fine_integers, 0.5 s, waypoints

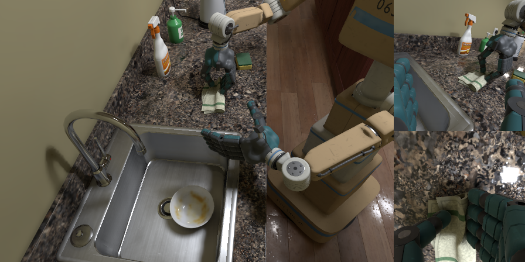R 429 -451 903, 5 -4 -100, -73 68 -6, 28, tips 0 -28 180, 43 25 184, 14 25 184, -14 25 184, -43 25 184. L 591 -169 991, 0 -99 -11, -97 -2 23, 156, tips 0 97 180, 43 -93 183, 14 -93 183, -14 -93 183, -43 -93 183. Camera 974 258 1650, -32 -56 -77, -81 58 -8
42919,-45059,90274,-12410,28548,-882,2770,0,-2839,18042,4273,2511,18384,1424,2511,18384,-1424,2511,18384,-4273,2511,18384,59083,-16857,99146,13934,-11103,9904,15640,0,9658,18025,4273,-9336,18344,1425,-9336,18344,-1424,-9336,18344,-4273,-9336,18344

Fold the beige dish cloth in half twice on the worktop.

42903,-45215,89723,-12505,28681,-235,2780,0,-2860,18067,4273,2537,18411,1424,2523,18403,-1424,2522,18403,-4273,2523,18403,59094,-16877,99137,13978,-11160,9897,15640,0,9662,18023,4273,-9340,18342,1425,-9340,18342,-1424,-9340,18342,-4273,-9340,18342
